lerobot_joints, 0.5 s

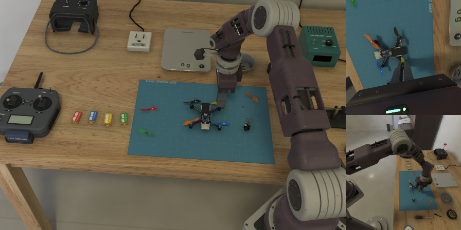R joints 35 67 16 79 -23 37 -58, 533 -256 44, 0 1 -100, 75 -66 0, 7. Camera 39 400 952, 47 -43 -77, -66 -75 2
{"j1.pos": 34.5, "j2.pos": 66.8, "j3.pos": 15.5, "j4.pos": 79.1, "j5.pos": -23.5, "j6.pos": 37.3, "j7.pos": -57.6, "grip.pos": 7}

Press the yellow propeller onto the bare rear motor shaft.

{"j1.pos": 34.4, "j2.pos": 67.3, "j3.pos": 15.4, "j4.pos": 79.0, "j5.pos": -23.6, "j6.pos": 37.0, "j7.pos": -57.5, "grip.pos": 0}
